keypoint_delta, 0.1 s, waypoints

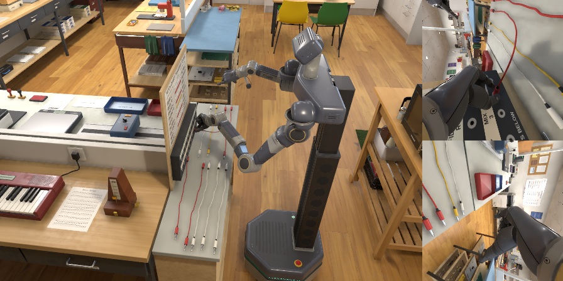R 97 1028 1958, -16 71 69, -97 0 -24, 72, tips 15 -12 123, 15 106 124, 6 43 75, -10 40 66, -21 39 60. L -88 1116 1563, -70 71 9, -13 0 -99, 4, tips 17 -33 124, 16 -61 125, 7 -44 64, -10 -41 58, -22 -41 52. Base. Camera 1222, 0 61 79, 100 1 0

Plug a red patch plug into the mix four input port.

R501500499495499500504499502t500500500i500500500m500500500r500499501l501499500 L502500499497499491500499510t499506500i499493499m500500504r500502503l500500502 B500500500
